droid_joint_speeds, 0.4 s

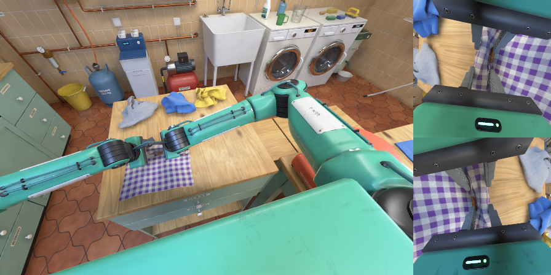R joints 77 22 -104 109 36 -61 10, 559 46 857, 51 31 -80, 84 0 54, 30. L joints 64 46 -89 119 36 -58 -11, 559 109 857, 51 -31 -80, -84 0 -54, 35. Torso joints 644. Base. Camera 128 -20 1429, 60 -17 -78, -28 -96 0

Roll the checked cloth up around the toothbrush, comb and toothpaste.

[-0.09, -0.01, -0.08, 0.14, -0.67, -0.22, 0.22, 0.80, -0.20, 0.04, 0.01, 0.14, -0.75, -0.02, 0.21, 0.75, 0.001, 0.000, 0.000, 0.000]
